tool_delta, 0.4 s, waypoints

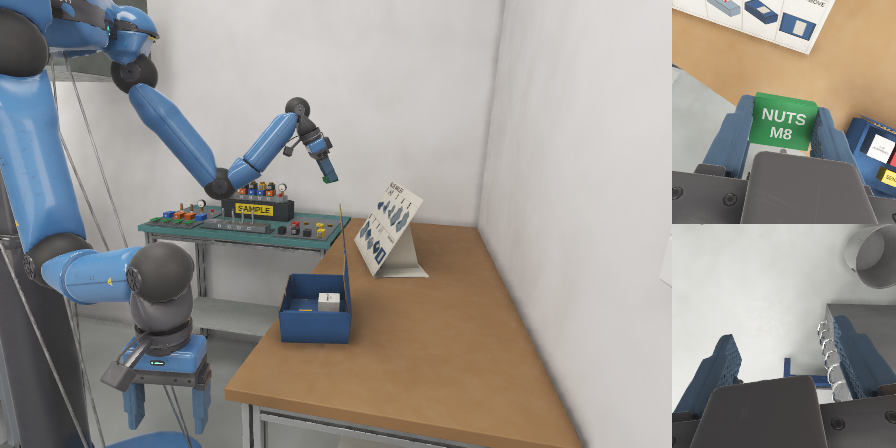R -222 415 483, -4 100 3, 100 4 -1, 80. L -13 175 1283, 46 88 12, 24 0 -97, 49. Base. Camera 507, 1 25 97, 100 -3 0

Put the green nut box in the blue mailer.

R501530472498490502494 L485521514500500500495 B500500500
